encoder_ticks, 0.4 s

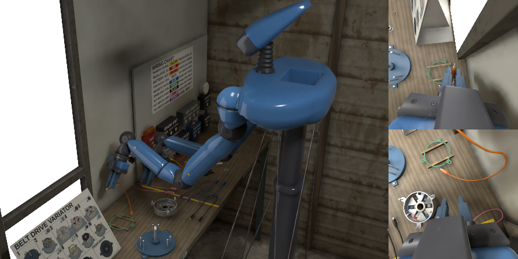R joints -24 25 83 23 -89 -49, 566 93 112, 12 48 -87, 97 -24 0, 26. L joints -2 31 89 -30 -108 62, 625 300 192, 15 48 -87, 95 -31 0, 10. Torso joints 713. Base. Camera -468 1706 1256, 39 -82 -41, -90 -43 1
1779,2334,2989,2313,1040,1492,26,2020,2395,3056,1702,821,2756,10,713,0,0,2048

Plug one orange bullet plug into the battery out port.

1786,2331,2993,2314,1036,1489,26,2013,2399,3050,1702,823,2757,0,713,0,0,2052
